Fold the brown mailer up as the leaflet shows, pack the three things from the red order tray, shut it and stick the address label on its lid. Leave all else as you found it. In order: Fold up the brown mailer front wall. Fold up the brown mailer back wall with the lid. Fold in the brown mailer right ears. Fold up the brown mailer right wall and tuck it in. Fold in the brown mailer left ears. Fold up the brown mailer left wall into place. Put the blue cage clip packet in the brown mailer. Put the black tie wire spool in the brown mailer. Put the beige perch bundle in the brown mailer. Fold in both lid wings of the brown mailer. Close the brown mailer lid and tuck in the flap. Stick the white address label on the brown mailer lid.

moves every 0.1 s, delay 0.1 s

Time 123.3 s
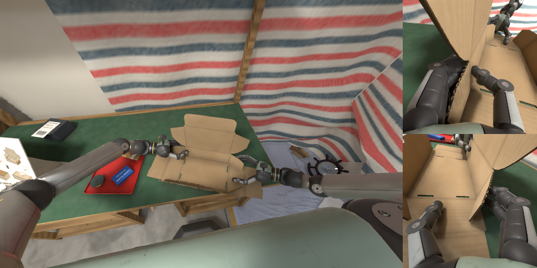C550 R546650324411530535528475593068t500440645i523534649m500526649r477558647e641562271 L481645346597522508509498400000t500510642i523494646m500495646r477497645e386593272 E490550

hold
Lt500479489r500513493
hold
hold
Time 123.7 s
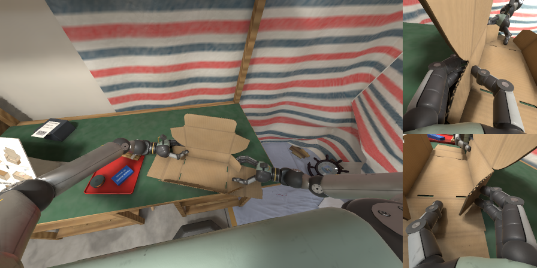C550 R546650324411530535528475593057t500440645i523526649m500515649r477558647e641562271 L481645346597522508509498400000t500510642i523494646m500495646r477497645e386593272 E490550

hold
Ri500510500m500508498r500506500
Ri500519501m500509499
Ri500519501m500518503r500506500
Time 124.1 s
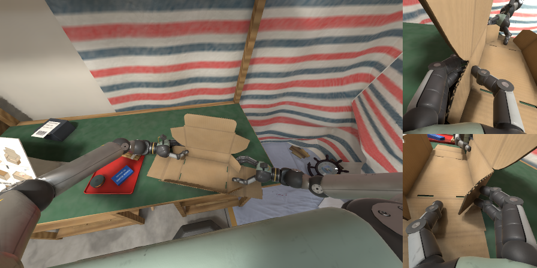C550 R546650324411530535528475593059t500440645i523529649m500517647r477560647e641562271 L481645346597522508509498400000t500510642i523494646m500495646r477497645e386593272 E490550

Ri500519500m500518503r500506500
Ri500519499m500518502
Rm500519500
Ri500510499m500519499
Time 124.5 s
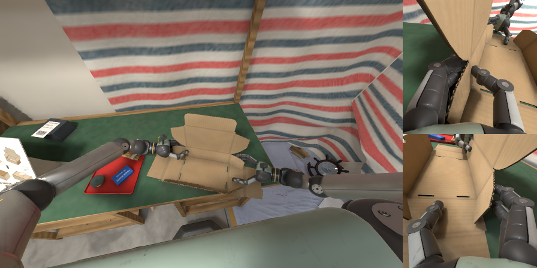C550 R546650324411530535528475593079t500441645i523554649m500538650r477568647e641562271 L481645346597522508509498400000t500510642i523494646m500495646r477497645e386593272 E490550

Ri500507500m500519498
Ri500506500m500519497
Ri500505500m500515497
hold
